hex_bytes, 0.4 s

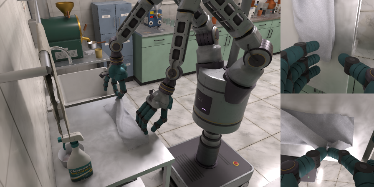R -149 707 1159, -1 100 3, -58 -3 81, 0, tips 0 -15 232, 37 124 232, 0 12 235, -37 124 232. L 44 767 892, -38 91 -18, 82 42 39, 47, tips 0 43 235, 37 -32 234, 0 -32 235, -37 -32 234. Camera 1695, 0 52 86, 100 0 0

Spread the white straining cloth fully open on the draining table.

8E18598B1800800800FFF8008008008008008008008008008008008007F2693702744802733CEC8007C67EC800800800800800800800800800
